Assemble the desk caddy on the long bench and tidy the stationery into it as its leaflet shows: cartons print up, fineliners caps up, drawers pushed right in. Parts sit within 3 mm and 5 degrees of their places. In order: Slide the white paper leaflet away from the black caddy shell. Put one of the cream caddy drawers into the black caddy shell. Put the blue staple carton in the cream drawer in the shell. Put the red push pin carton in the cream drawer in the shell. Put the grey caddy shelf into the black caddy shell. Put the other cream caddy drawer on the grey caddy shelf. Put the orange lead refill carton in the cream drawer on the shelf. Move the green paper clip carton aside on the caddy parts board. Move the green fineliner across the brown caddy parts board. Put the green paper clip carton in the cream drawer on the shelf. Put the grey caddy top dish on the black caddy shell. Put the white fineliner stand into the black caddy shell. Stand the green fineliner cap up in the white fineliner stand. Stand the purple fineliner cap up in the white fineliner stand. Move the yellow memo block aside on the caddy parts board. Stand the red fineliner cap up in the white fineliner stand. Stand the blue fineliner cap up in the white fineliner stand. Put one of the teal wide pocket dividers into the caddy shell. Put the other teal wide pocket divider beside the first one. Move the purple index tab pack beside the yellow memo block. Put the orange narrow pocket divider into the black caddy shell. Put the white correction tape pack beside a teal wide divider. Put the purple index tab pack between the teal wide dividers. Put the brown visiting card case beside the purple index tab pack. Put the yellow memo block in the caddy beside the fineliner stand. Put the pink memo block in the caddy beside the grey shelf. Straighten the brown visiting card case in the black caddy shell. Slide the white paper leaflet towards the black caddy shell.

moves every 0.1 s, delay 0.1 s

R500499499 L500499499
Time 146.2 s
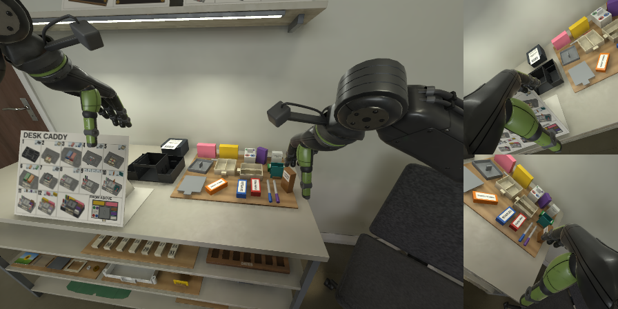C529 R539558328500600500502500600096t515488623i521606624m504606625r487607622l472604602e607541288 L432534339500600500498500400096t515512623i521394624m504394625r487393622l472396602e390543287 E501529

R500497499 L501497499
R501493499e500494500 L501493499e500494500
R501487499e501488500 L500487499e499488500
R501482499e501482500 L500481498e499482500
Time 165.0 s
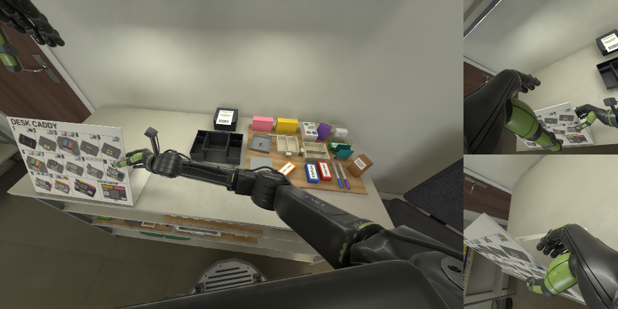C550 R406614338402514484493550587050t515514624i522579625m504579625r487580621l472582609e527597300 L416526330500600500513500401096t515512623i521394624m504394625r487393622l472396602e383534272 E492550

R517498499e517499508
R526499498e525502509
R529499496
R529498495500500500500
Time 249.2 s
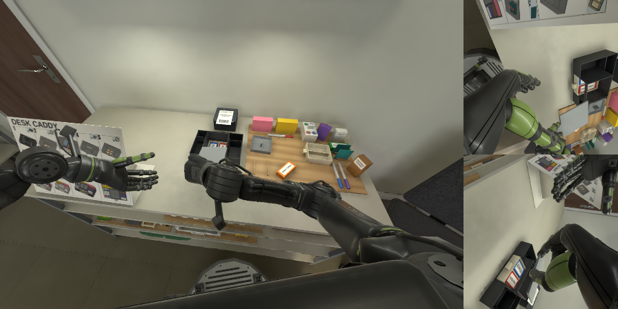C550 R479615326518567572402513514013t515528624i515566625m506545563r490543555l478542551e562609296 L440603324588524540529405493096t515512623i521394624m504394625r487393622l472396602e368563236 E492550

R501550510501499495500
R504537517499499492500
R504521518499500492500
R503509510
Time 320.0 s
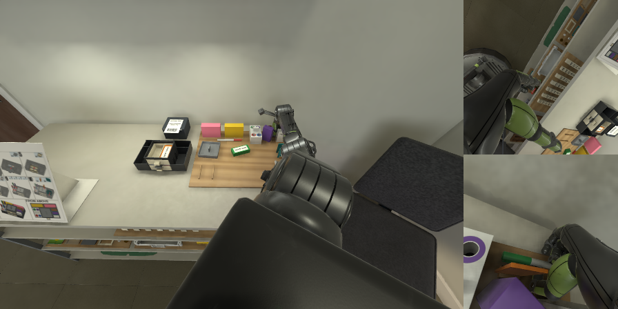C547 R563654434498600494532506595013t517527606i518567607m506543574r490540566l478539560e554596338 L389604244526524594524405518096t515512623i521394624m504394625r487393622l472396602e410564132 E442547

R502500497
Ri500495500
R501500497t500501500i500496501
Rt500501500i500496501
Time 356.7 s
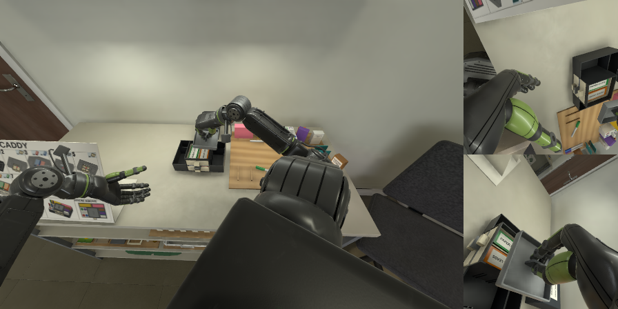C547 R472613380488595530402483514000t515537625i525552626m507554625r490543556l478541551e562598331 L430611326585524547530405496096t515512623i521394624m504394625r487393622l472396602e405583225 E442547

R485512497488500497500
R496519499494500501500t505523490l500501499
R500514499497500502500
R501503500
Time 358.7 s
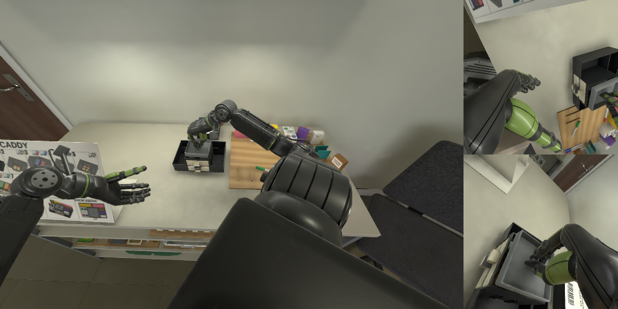C547 R465624379489599512402488515000t516538624i525552626m507554625r490543556l478542550e556598335 L431610325585524547530405495096t515512623i521394624m504394625r487393622l472396602e405583225 E442547

R499502498504500496500
R498501497503500497500
R499501497
R499501498
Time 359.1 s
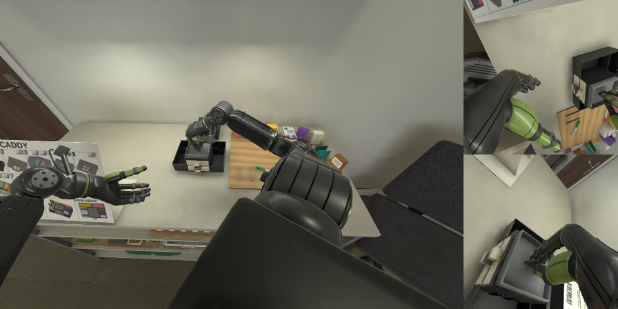C547 R464625379495598517401493515000t516538624i525552626m507554625r490543556l478542550e555598336 L431610326585524547530405496096t515512623i521394624m504394625r487393622l472396602e405583225 E442547

hold
hold
hold
R501500497502500499500
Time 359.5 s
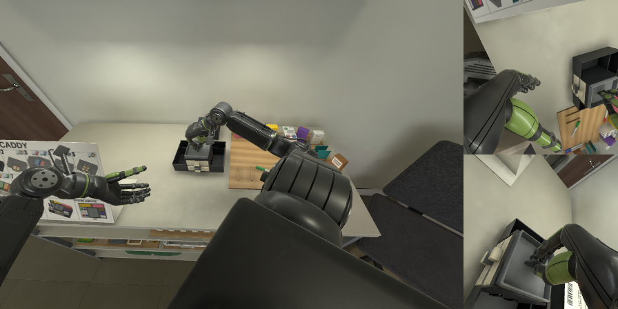C547 R464626379495598517401493515000t516538624i525552626m507554625r490543556l478542550e555598336 L430610325585524547530405496096t515512623i521394624m504394625r487393622l472396602e405583224 E442547

R501502496504500499500
R501502496
R501502497
Rt506523491m498489494
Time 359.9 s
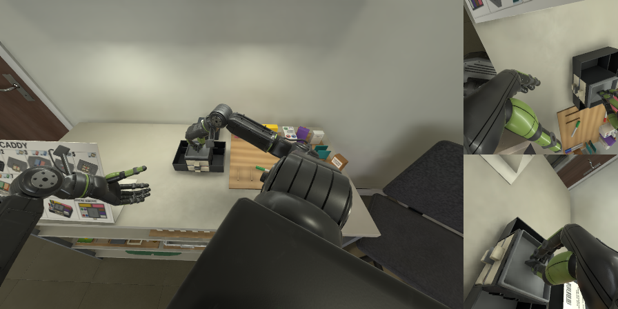C547 R464626378496598521401493515000t515538624i525552626m507554625r490543556l478542550e556598335 L430610325585524547530405495096t515512623i521394624m504394625r487393622l472396602e405583224 E442547

hold
hold
Rt503512496i498494497m500494497
Rt500501500i500501500m501500500
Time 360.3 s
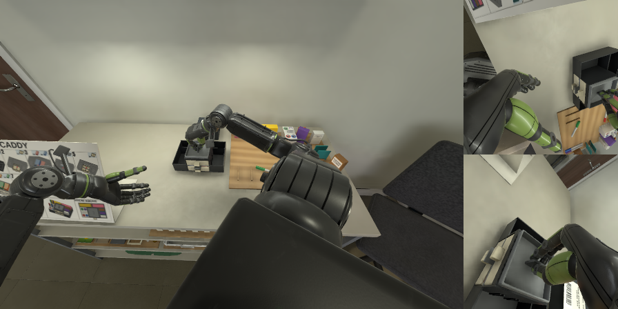C547 R464626378496598521401493514000t515537624i525552626m505554625r490543556l478542550e556599335 L430610326585524547530405496096t515512623i521394624m504394625r487393622l472396602e405583225 E442547

Rt500498500i500503500m501502500
Rt501496500i500504500m501504500
Rt501493499i501511500m501507499r500499502l500499501
Ri499509500m501507500r500499504l501498505
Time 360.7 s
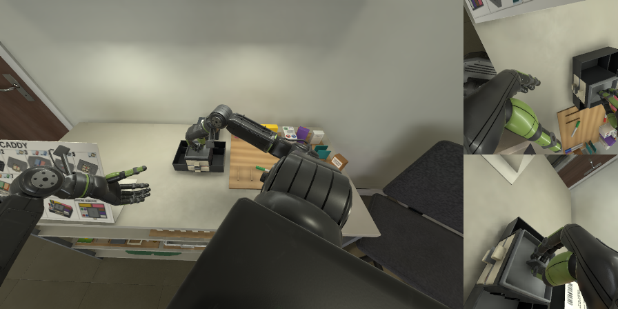C547 R464627378496598521401493515007t515534625i525555626m506557625r490543556l478542551e556599335 L430610325585524547530405496096t515512623i521394624m504394625r487393622l472396602e405583224 E442547

Rt500498500i499506499m500504500l500499504
Ri498500499r500499506l501498504
R500494498m500499500l501499504
R501487498r500499505l501499504
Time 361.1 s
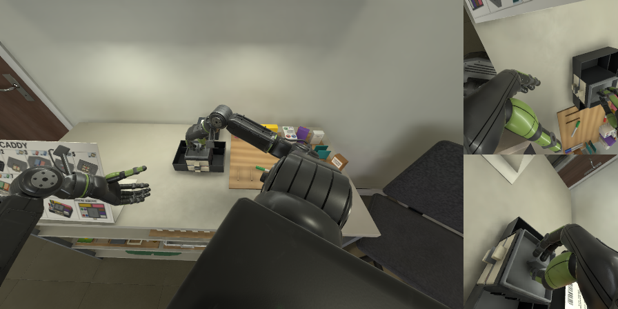C547 R464627378496598520401493515017t515531624i524562625m506563625r490541562l478539555e556599335 L431610325585524547530405496096t515512623i521394624m504394625r487393622l472396602e405583224 E442547

R501481499r500500502
R500478499r500500502
R500482499l500500501
R500491498
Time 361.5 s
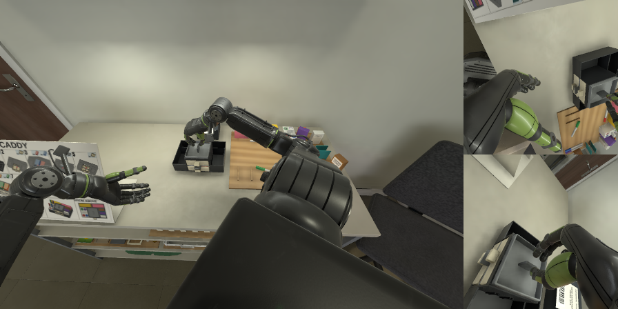C547 R464620378496598521401493515016t515531624i523562625m506562625r490541565l479539559e556596337 L430610325585524547530405496096t515512623i521394624m504394625r487393622l472396602e405583224 E442547

hold
hold
R515500503502506497500t500496500i500504500m500505500e506500497
R531501508504512493500e514497494
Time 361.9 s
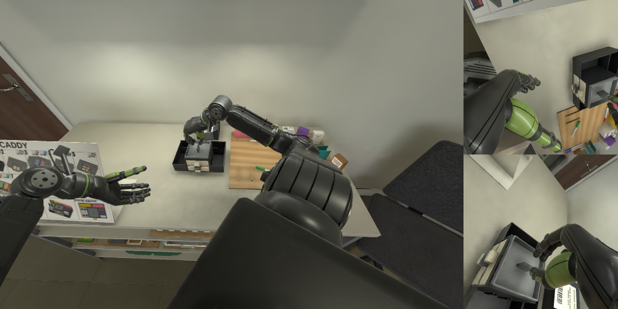C547 R465619378497598521401494516016t515531624i523562625m507562625r490541566l479539559e555595337 L431610325585524547530405496096t515512623i521394624m504394625r487393622l472396602e405583224 E442547

R542500514506516489500e518492495
R550499519506519486500m500501500e518490497
R555499520506521486500
R557499521506522486500
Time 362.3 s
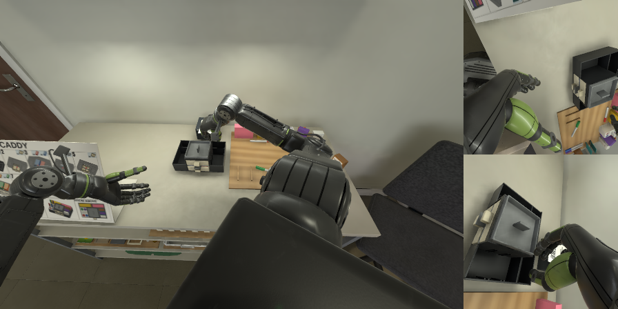C547 R488619387523594527411509545024t515527624i523566625m507567625r490541566l479539559e565592334 L430610325585524547530405496096t515512623i521394624m504394625r487393622l472396602e405583224 E442547

R558498520504522489500
R557497519503522494500
R558498520502523496500
R559499522502523498500
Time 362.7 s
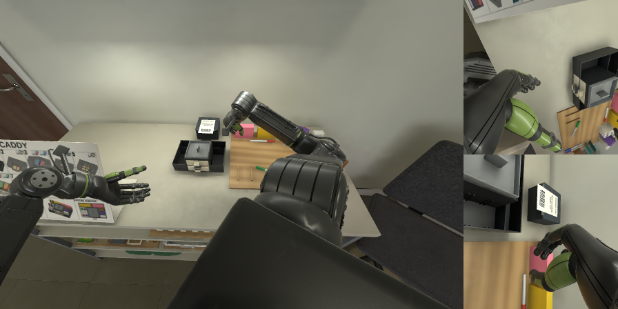C547 R514618396541589520432515572024t515527624i523566625m507567625r490541566l479539559e571593329 L430610325585524547530405495096t515512623i521394624m504394625r487393622l472396602e405583224 E442547

R561501522502522499500
R562503521501522499500
R562503520502522502500
R562502520503522505500
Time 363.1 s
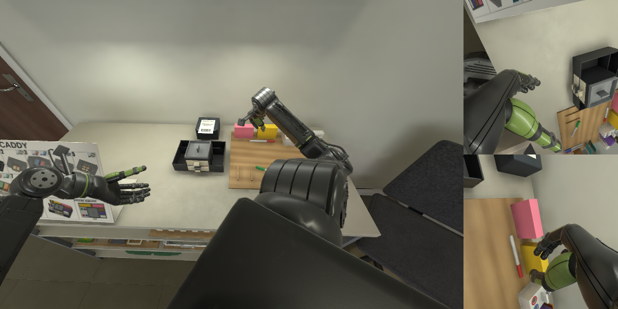C547 R538619404545589508456514589024t515527624i523566625m507567625r490541566l479539559e573595324 L430610325585524547530405496096t515512623i521394624m504394625r487393622l472396602e405583224 E442547

R562504520504522509500
R561505521504521512500
R556507519504519512500e499502498
R547508516504517510500e499499502
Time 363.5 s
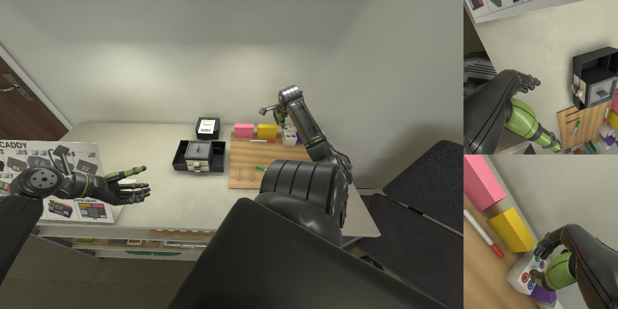C547 R564622413532595500486505599024t515527624i523566625m507567625r490541566l479539559e574598321 L430610325585524547530405496096t515512623i521394624m504394625r487393622l472396602e405583224 E442547

R536507512503513508500
R525505508503509506500
R513502504502505503500
hold
